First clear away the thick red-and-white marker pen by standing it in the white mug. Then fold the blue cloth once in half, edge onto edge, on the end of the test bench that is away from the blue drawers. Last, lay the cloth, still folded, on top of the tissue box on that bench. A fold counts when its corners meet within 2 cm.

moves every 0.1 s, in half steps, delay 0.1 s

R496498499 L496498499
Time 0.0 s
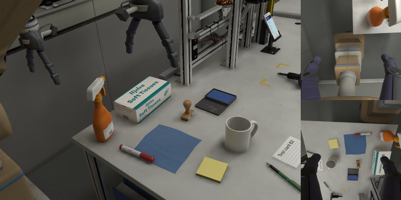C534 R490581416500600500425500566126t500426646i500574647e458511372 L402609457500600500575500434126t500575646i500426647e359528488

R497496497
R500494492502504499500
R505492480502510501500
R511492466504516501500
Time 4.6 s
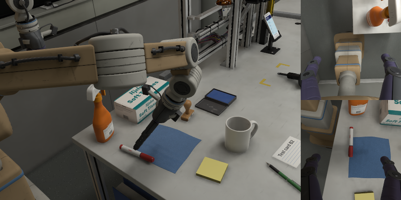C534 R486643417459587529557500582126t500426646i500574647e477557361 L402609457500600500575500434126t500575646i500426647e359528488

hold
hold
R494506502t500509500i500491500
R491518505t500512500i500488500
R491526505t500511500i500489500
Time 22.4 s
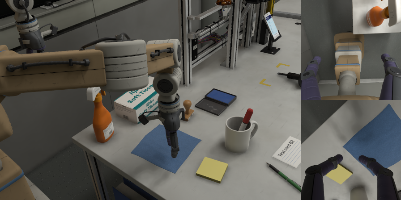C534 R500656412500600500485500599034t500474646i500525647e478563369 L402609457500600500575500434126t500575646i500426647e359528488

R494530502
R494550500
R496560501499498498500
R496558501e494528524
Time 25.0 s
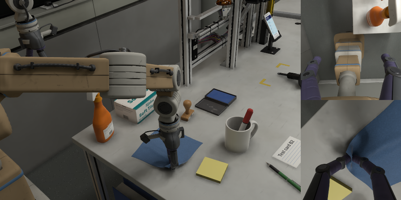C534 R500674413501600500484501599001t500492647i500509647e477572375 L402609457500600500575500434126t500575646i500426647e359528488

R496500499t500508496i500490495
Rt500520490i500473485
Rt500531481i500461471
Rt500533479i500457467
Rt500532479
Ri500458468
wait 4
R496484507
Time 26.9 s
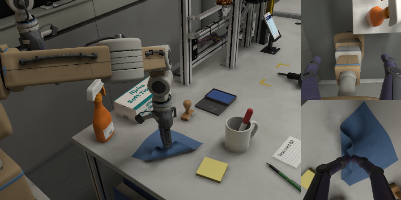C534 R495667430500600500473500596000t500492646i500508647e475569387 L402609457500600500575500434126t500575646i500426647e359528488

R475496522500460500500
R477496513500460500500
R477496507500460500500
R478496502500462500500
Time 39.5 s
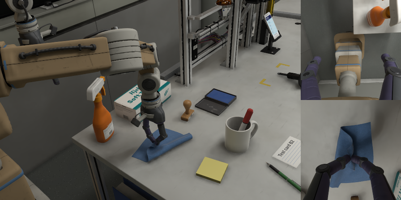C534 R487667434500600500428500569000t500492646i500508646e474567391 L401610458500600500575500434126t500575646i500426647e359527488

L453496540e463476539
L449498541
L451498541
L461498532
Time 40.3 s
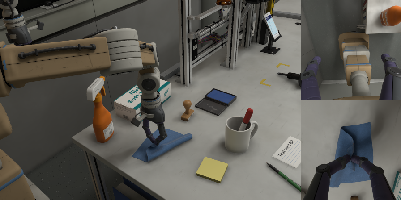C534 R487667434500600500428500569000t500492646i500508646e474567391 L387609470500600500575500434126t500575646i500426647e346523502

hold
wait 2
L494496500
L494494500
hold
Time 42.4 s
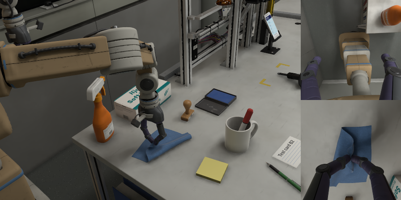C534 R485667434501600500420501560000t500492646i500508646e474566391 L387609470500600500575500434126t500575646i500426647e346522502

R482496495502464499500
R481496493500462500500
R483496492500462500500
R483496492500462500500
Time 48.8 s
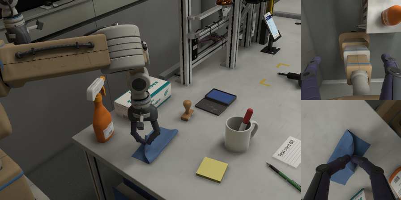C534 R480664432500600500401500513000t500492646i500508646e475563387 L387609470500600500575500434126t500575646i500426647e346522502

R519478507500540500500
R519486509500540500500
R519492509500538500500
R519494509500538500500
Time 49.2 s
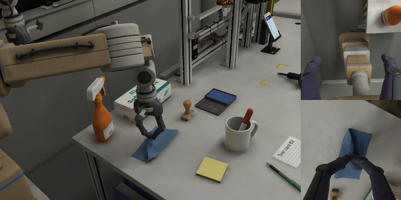C534 R485660433500600500409500540000t500492646i500508646e475563387 L387609470500600500575500434126t500575646i500426647e346522502

R518494505500540500500
R521494500499540498500
R520494498499540498500
R519496495499538498500
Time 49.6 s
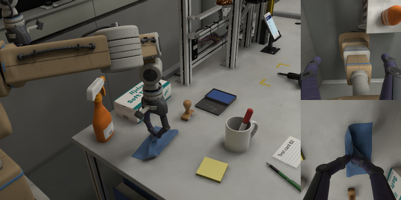C534 R490660434500600500424500565000t500492646i500508646e475564389 L387609470500600500575500434126t500575646i500426647e346522502

R519498493500538500500
R522498490502540499500
R522504481502540499500
R521510471499540498500
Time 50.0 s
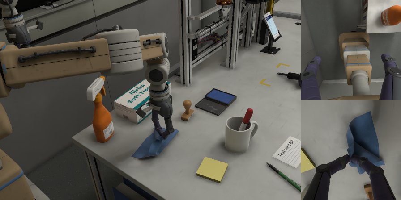C534 R494660433500600500444500583000t500492646i500508646e475566389 L387609470500600500575500434126t500575646i500426647e346522502

R521514465499540498500
R522516460500538500500
R517518451500534500500
R513518442500530500500e506508463
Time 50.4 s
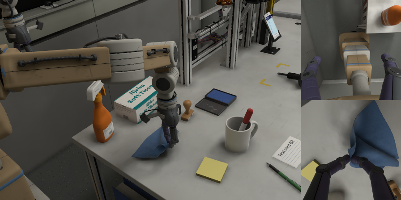C534 R500664425500600500469500595000t500492646i500508646e475569385 L387609470500600500575500434126t500575646i500426647e346522502

R504520434499522498500
R497520437502514499500
R492518450
R490514465500502500500
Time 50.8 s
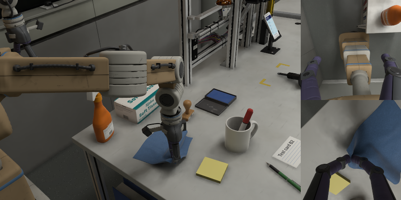C534 R501669413500600500483500599000t500492646i500507646e477570374 L387609470500600500575500434126t500575646i500426647e346522503

R493506481
hold
hold
hold
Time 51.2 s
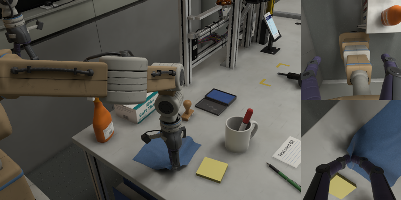C534 R500671410500600500483500599000t500492646i500507646e477571370 L387609470500600500575500434126t500575646i500426647e346522503

hold
hold
hold
hold
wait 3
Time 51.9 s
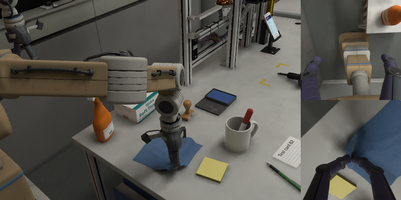C534 R500671410500600500483500599000t500492646i500507646e477571370 L387609470500600500575500434126t500575646i500426647e346522503

hold
hold
hold
hold
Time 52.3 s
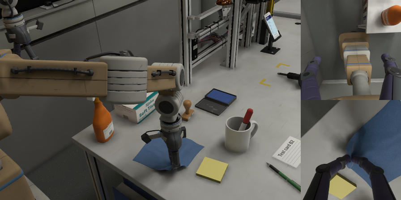C534 R501671410500600500483500599000t500492646i500507646e477571370 L387609470500600500575500434126t500575646i500426647e346522503

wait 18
R495488512
R493480525
R488480547500502500500
R484484561500500500500
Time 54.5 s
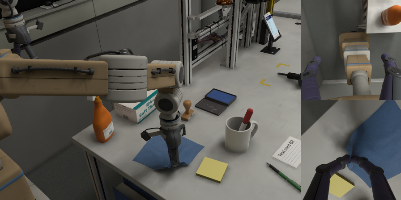C534 R500669412500600500484500599000t500492646i500507646e477571372 L387609470500600500575500434126t500575646i500426647e346522503

R480488562500490500500
R478492554500480500500
R476494540500470500500
R475496530500464500500
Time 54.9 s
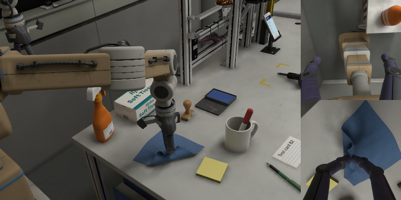C534 R497667424500600500478500597000t500492646i500507646e476571381 L387609470500600500575500434126t500575646i500426647e346522503

R475496522500460500500
R478496519500460500500
R479496514500462500500
R479496508500462500500e497488513
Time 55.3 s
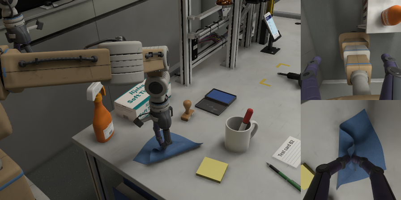C534 R493667429500600500452500588000t500492646i500507646e475570386 L387609470500600500575500434126t500575646i500426647e346522502

R481496505500460500500
R483496505500460500500
R481498505500462500500
R480496504500462500500
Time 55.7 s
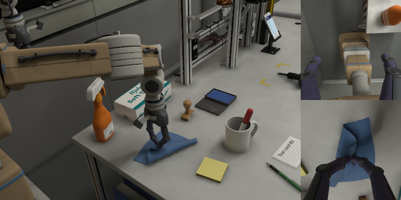C534 R489667431500600500430500571000t500492646i500507646e475568387 L387609470500600500575500434126t500575646i500426647e346522502

R482496501500462500500
R483496499500460500500
R482496495500460500500
R481496493500462500500
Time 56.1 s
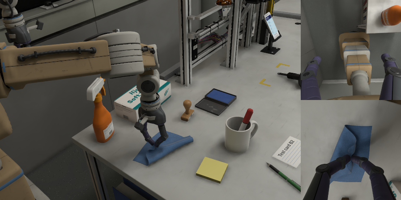C534 R486667431500600500413500549000t500492646i500507646e475567388 L387609470500600500575500434126t500575646i500426647e346522502

R481498493500462500500
R481498493500460500500
R483496492500462500500
R485496492500464500500
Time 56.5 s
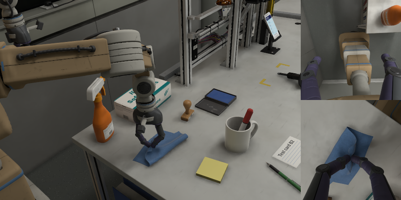C534 R483667430500600500403500523000t500492646i500507646e475566386 L387609470500600500575500434126t500575646i500426647e346522502

R485496492500466500500
R486496494500472500500
R488496495500480500500
R491496498500486500500
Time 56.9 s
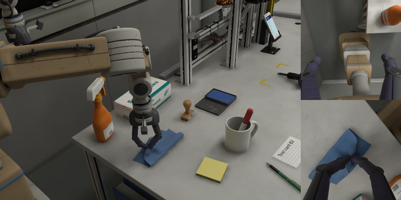C534 R480667428500600500400500499000t500492646i500507646e476564385 L387609470500600500575500434126t500575646i500426647e346522502

R496496499
hold
R498496499500500500500
hold
hold
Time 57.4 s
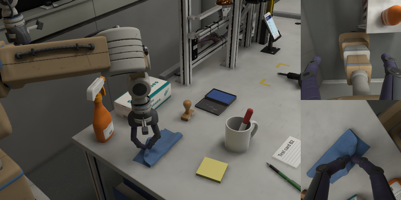C534 R480667428500600500400500493000t500492646i500507646e476564385 L387609470500600500575500434126t500575646i500426647e346522502

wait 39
R495502497500496500500
R493508496500494500500
R490514494500490500500
R490516494502488499500
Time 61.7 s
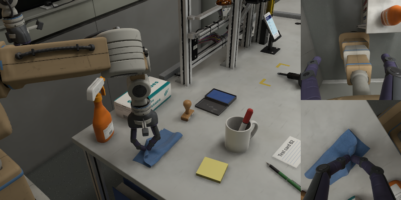C534 R479668428500600500400500490000t500492646i500507646e476565385 L387609470500600500575500434126t500575646i500426647e346522502

R491514496502490499500
R493510496499494498500
R495504497499496498500
hold
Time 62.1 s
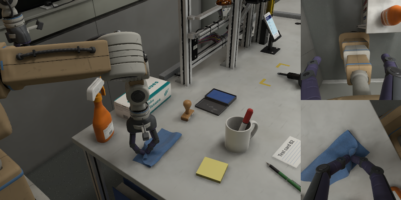C534 R478672427500600500401500484000t500492646i500507646e476567385 L387609470500600500575500434126t500575646i500426647e346522502

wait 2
Rt500528482i500462473
Rt500511492i500482488
Rt500491499i500507499
Rt500483500i500517500
Rt500481502i500520502
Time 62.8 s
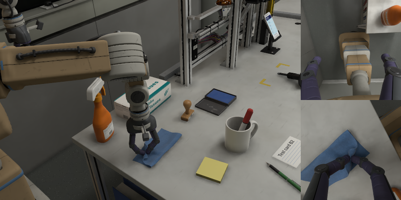C534 R478672427500600500401500484001t500490645i500508645e476567385 L387609470500600500575500434126t500575646i500426647e346522502

Rt500489501i500514502
Rt500498500i500505501
hold
hold
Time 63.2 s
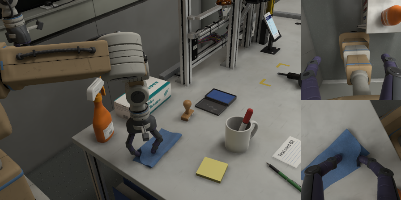C534 R478672427500600500401500484035t500473646i500525647e476567385 L387609470500600500575500434126t500575646i500426647e346522502

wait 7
R493498498
R483500492e500498500
R474502491501500502500e500498500
R468500490
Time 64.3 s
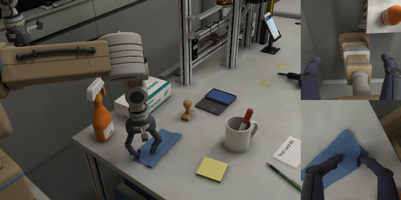C534 R477672426500600500401500484034t500475646i500525647e476567384 L387609470500600500575500434126t500575646i500426647e346522502

R464500491
R462500492
R460498492
R460496492
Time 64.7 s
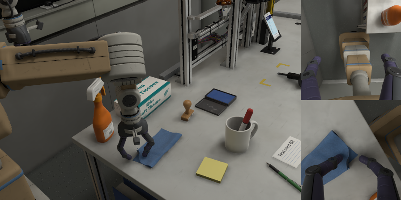C534 R470673424500600500401500483034t500475646i500525647e476567383 L387609470500600500575500434126t500575646i500426647e346522503

R459496495
R459498495
R461498494
R467498495
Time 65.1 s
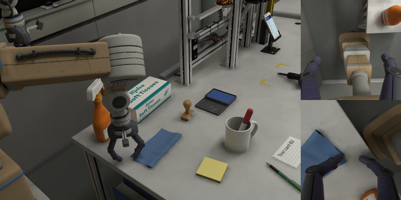C534 R463673423500600500401500484034t500475646i500525647e476568384 L387609470500600500575500434126t500575646i500426647e346522502

R474496497
hold
hold
R498498499
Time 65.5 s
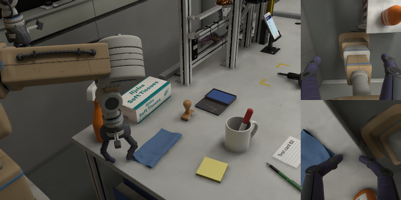C534 R458673422500600500401500484034t500475646i500525647e476568384 L387609470500600500575500434126t500575646i500426647e346522502

hold
hold
hold
R498482501t500498500i500501500
R501466502499500498500
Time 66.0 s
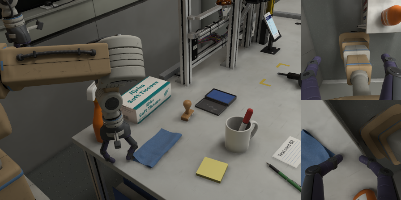C534 R458673422499600500401499484034t500475646i500525647e476568384 L387609470500600500575500434126t500575646i500426647e346522502

R510448507499494498500
R523440514498484499500
R543450525498474501500
R555468532500466500500
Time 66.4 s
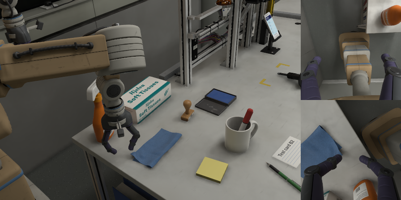C534 R462663424500600500403500476037t500473646i500526647e476562383 L386609470500600500575500434126t500575646i500426647e346522502

R562480536500460500500e496480524
R562484536499460498500e493482533
R562484536499460498500e491486536
R562484536499460498500e489488541
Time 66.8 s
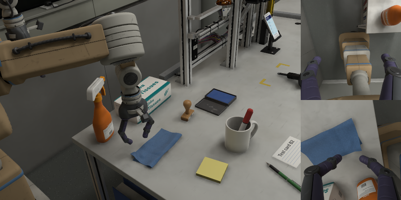C534 R475659432500600500413500451037t500473646i500526647e475558387 L387609470500600500575500434126t500575646i500426647e346522502

R560486535499460498500e489502541
R562484536501460498500e489508541
R552488531500464500500e485518542
R543488525500470500500e482520538
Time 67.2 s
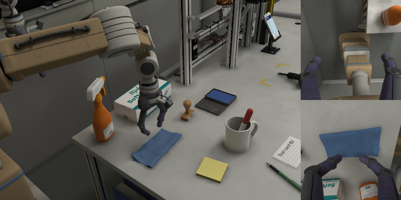C534 R488657439500600500430500429037t500473646i500526647e473557395 L387609470500600500575500434126t500575646i500426647e346522502

R530490518499478498500
R520490513501486498500
R507496504
hold
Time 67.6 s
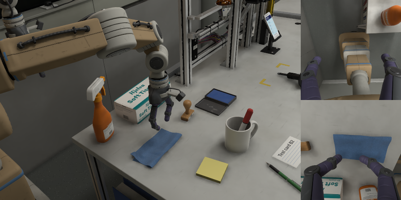C534 R494656443500600499441499419037t500473646i500526647e470560401 L387609470500600500575500434126t500575646i500426647e346522502

hold
R490504486
R484512471
R476522451
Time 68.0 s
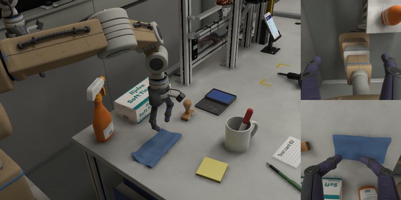C534 R493657442500600499441500419037t500473646i500526647e470560400 L387609470500600500575500434126t500575646i500426647e346523502

R467530436
R462536425
R463538427
R470540444
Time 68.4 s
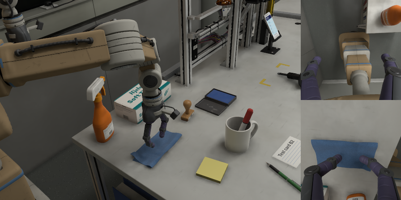C534 R488664429501600500441500419037t500473646i500526647e475561387 L387609470500600500575500434126t500575646i500426647e346523502

R480538466
R491532484500498500500
R500524492500496500500
R504512491500492500500
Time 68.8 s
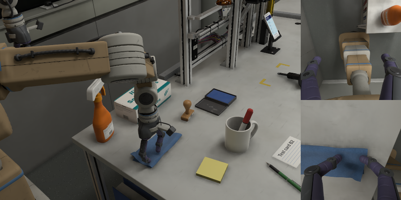C534 R485672422501600500442500419037t500473646i500526647e476566381 L387609470500600500575500434126t500575646i500426647e346523503

R507502490500488500500
R509496489500486500500
R507496490500490500500e500508494
R502496493500494500500
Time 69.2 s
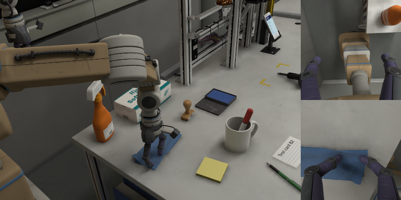C534 R487673420500600500448500414037t500473646i500526647e476567381 L387609470500600500575500434126t500575646i500426647e346523502

hold
hold
hold
R498482501t500493500i500508500
R496468501
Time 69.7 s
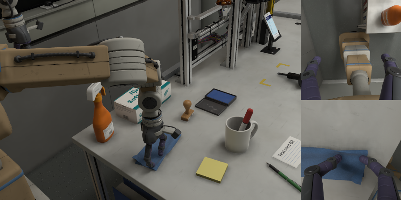C534 R487673420500600499450500414037t500473646i500526647e477568379 L387609470500600500575500434126t500575646i500426647e346522503

R490462501501508498500
R486466502501518498500
R480476504503528497500
R477486507503534495500
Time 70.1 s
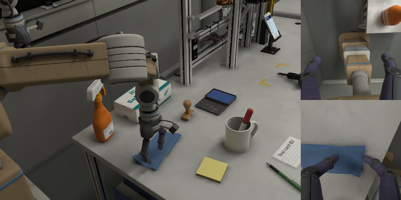C534 R486667420501600500445501417051t500466646i500533647e477564377 L387609470500600500575500434126t500575646i500426647e346522502

R474490505503538495500
R475490507503538497500
R474490505503538497500
R473492506503538495500
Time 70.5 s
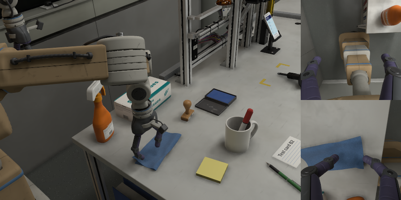C534 R482665421504600502426505433051t500466646i500534647e477564375 L387609470500600500575500434126t500575646i500426647e346522503

R474492505503536495500
R475490507503536495500
R475490507503538495500
R475490507503536497500
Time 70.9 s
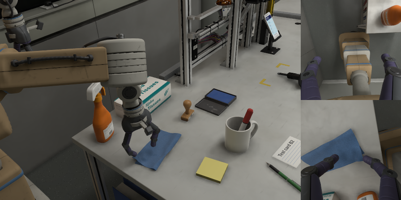C534 R477664422509600503411509456051t500466646i500534647e477565376 L387609470500600500575500434126t500575646i500426647e346522502

R477492507503532497500
R480494504501526498500
R484494502501520498500e498496515
R490494501501514498500
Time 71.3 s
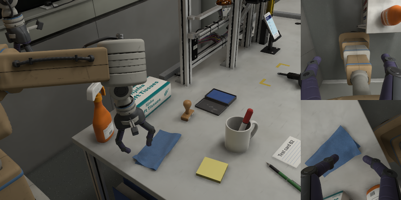C534 R473663424512599503403512478051t500466646i500534647e477566378 L387609470500600500575500434126t500575646i500426647e346522502

hold
hold
hold
R496510501
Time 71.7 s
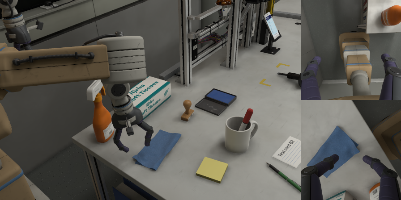C534 R472662424513599502402513484051t500466646i500534647e477565379 L387609470500600500575500434126t500575646i500426647e346522502

R496526499
R496538499498500501500
R498538499
R498530499
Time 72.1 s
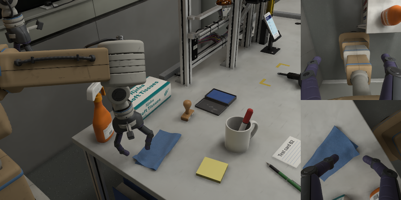C534 R472667424512599502402512484051t500466646i500534647e476568380 L387609470500600500575500434126t500575646i500426647e346522502

R498520499
R498508501
hold
hold
